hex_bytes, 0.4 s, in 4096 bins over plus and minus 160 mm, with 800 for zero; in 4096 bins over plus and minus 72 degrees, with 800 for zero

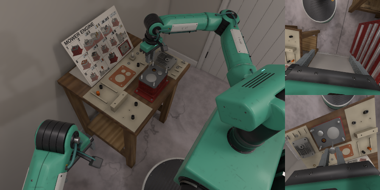R 69 750 722, -1 100 -1, -70 -1 -71, 21. L -173 641 169, 0 100 0, -58 0 -82, 110. Base. Camera 971, 4 83 55, 100 -4 0

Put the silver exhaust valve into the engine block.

833619902800800800FF68007F87FD800800800000800800800
